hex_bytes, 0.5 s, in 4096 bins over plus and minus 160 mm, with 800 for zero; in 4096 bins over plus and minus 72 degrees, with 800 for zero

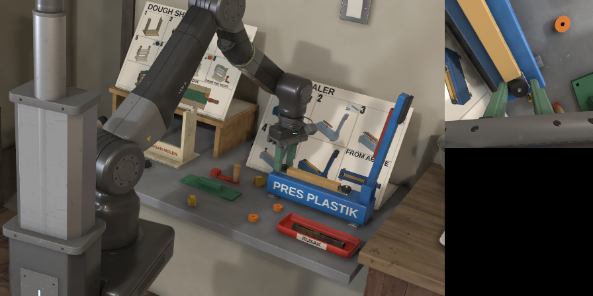R 247 783 1688, 0 100 0, -79 0 -61, 32. Base. Camera 866, 4 40 91, 100 -10 0

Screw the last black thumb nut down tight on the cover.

7FA8078047FF808282E0D800800800
